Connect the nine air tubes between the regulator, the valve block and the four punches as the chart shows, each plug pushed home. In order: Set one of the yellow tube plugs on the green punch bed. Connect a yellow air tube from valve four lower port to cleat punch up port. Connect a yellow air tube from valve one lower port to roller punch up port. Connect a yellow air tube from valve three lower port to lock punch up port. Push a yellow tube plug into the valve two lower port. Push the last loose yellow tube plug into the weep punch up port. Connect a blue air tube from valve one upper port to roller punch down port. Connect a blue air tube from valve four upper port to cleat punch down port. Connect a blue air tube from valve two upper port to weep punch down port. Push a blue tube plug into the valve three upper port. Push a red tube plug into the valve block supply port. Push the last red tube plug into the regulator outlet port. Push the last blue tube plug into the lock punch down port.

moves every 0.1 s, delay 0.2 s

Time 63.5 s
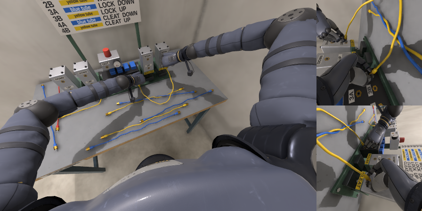C559 R511617397483574565404500474003t509535623i516559626m507545563r490543556l478541551e587536327 L465638379470575559411500455001t515464623i516440625m507456569r490459562l479460555e405577285

L502504493t501506500i500494500m499500502r500500502
L502503495t501502500i500499500m499500502r500500502l500500502
L501502497
Lm500500502r500500502
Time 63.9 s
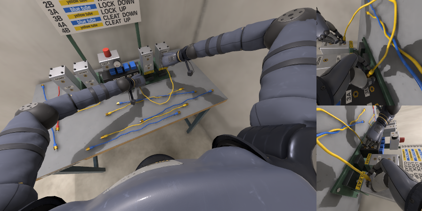C559 R511617397483574565404500474003t509535623i516559626m507545563r490543556l478541550e587536327 L465640376470575559411500455015t515474624i515432625m506456572r490459564l479460557e404579283

Ll500500501
hold
Lm500500501
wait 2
L501500501
L502500502
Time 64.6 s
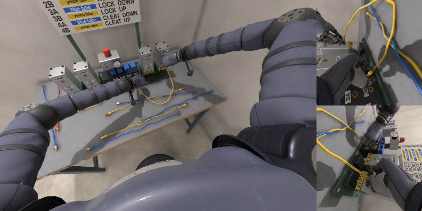C559 R511617397483574565404500474003t509535623i516559626m507545563r490543556l478541550e587536327 L466640375470575559411500455014t515474624i515433625m506456574r490459566l479461559e404580283

hold
hold
L501499500
hold
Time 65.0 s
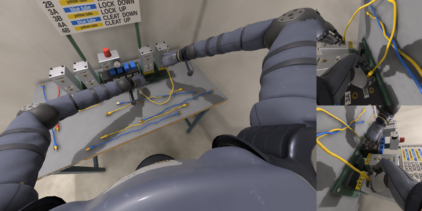C559 R511617397483574565404500474003t509535623i516559626m507545563r490543556l478541550e587536326 L466640376470575559411500455014t515474624i515433625m506456574r490459566l479461559e405580283

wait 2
Lt500493500i500507500
Lt500497500i500504500
Lt500489498i501510498m500500498r500500498l500500499
Lt499497500i500504500m500500501r499500500l500501500
Lt500498501m500500501
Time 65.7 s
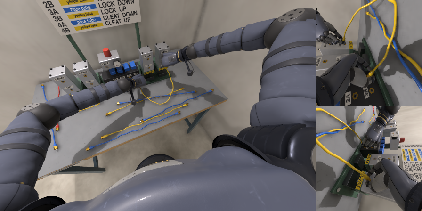C559 R511617397483574565404500474003t509535623i516559626m507545563r490543556l478541550e587536327 L466640376470575559411500455008t515470624i515437625m506456574r490459566l479461559e405579283

Lt500499500m500500501
Lt502488496i502511496m500500497r500500498l500499498
Lt503478491i504520491r500500497l501500497
Lt503476489i505522489m500500497l501499497
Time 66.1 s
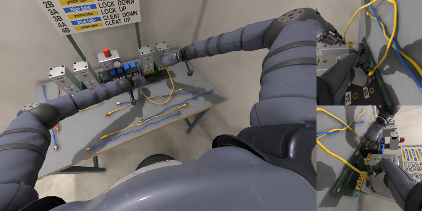C559 R511617397483574565404500474003t509535623i516559626m507545563r490543556l478541550e587536327 L466640376470575559411500455003t515467624i516441625m506456574r490459566l478461559e405579283

Lt503475489i504524489m500500497r500500497l501499497
Lm500500497r500500497
Lt503476490m500500497l500500498
Lm500500497r500499497l500500498
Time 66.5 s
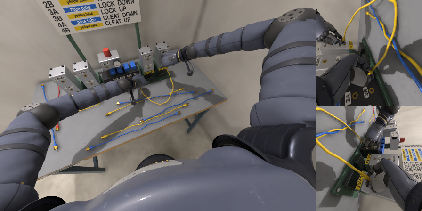C559 R511617397483574565404500474003t509535623i516559626m507545563r490543556l478541550e587536326 L466640376470575559411500455000t515464623i516442624m506456570r490459562l479460555e405579283

hold
Lm500500497r500499497l500499498
hold
Lm500500497r500499498l500499498
Lt503473488i505526487
L500497500t503472488m500499498r500499499l500499499
L500496500i505527486r500499499
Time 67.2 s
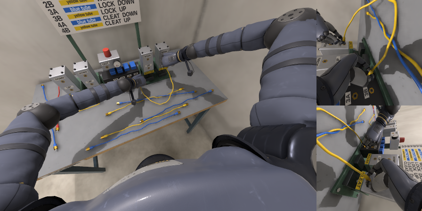C559 R511617397483574565404500474003t509535623i516559626m507545563r490543556l478541550e587536326 L466640376470575559411500455000t515464623i516443624m507456565r490458557l478459552e405580283

L499496501
L499496501e500493502
L499497502t503474488i504526487e500494502
L499498503
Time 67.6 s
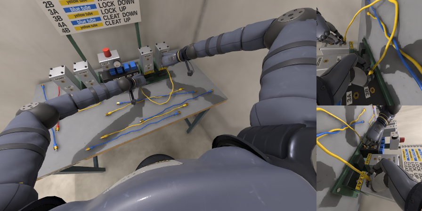C559 R511617397483574565404500474003t509535623i516559626m507545563r490543556l478541550e587536327 L466639376470575559411500455000t516464623i517443625m507455563r490457556l478458551e405579284

L498498503
L497498503t502475489i504525488
L496500502
L495501503
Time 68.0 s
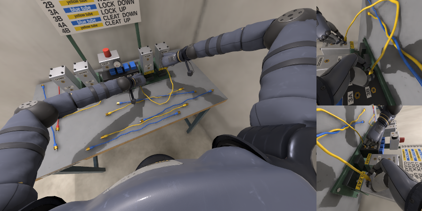C559 R510617397483574565403500474003t509535623i516559626m507545563r490543556l478541550e587536327 L466639376470575559411500455000t517464623i517442625m507455563r490457556l478458551e405577284

L496502504
hold
L497500504
L497499504
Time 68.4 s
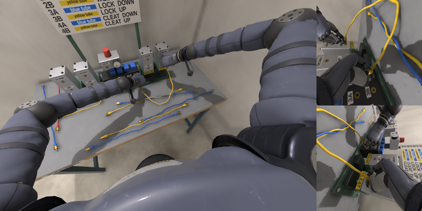C559 R510617397483574565404500474003t509535623i516559626m507545563r490543556l478541550e586536327 L466639377471575559411500455000t517464623i516442625m507455563r490457556l478458551e405577284

L496498504
L495499504
L494500505
hold
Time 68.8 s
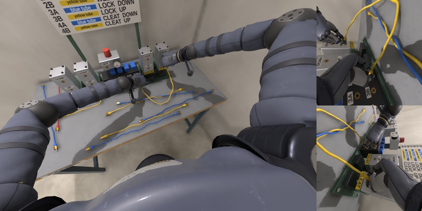C559 R510617397483574565404500474003t509535623i516559626m507545563r490543556l478541550e587536327 L466639377471575559411500455000t517464623i516442624m507455563r490457556l478458551e405577285

L495501506t499475489
hold
L495500506
L494500507
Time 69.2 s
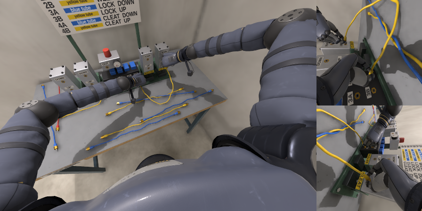C558 R510617397483574565404500474003t509535623i516559626m507545563r490543556l478541550e586536327 L466639378471575559410500456000t518464623i516443624m507455563r490457556l478458551e405577285

L493499507
hold
Lt498475489i505526487
hold
